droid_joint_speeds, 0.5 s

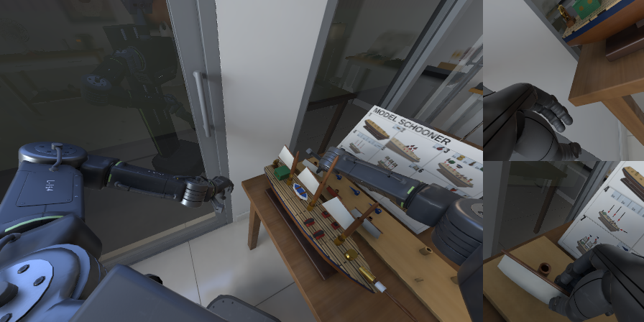R joints 81 22 -101 68 44 -59 101, 693 -118 803, 17 19 -97, 86 -51 4, 1, tips 13 30 104, 20 44 106, 5 44 105, -8 34 49, -18 34 45. L joints 82 67 -117 130 11 -52 88, 454 215 782, 17 -3 -98, -97 17 -17, 21, tips 13 -23 105, 19 -57 105, 5 -56 105, -8 -34 55, -18 -32 50. Torso joints 641. Base. Camera 132 30 1315, 67 26 -69, 35 -94 0

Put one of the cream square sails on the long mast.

[0.31, 0.42, 0.06, 0.71, 0.32, 0.04, -0.51, 1.00, 0.000, 0.000, 0.000, 0.000, 0.000, 0.000, 0.000, 0.000, 0.000, -0.002, 0.002, -0.002, -0.001, 0.002, -0.002, 0.00, 0.00, 0.00, 0.00, 0.00, 0.00, 0.00, 0.74, 0.000, 0.000, 0.000, 0.000, 0.000, 0.000, 0.000, 0.000, 0.000, 0.000, 0.000, 0.000, 0.000, 0.000, 0.000, 0.000, 0.000, 0.000, 0.000]
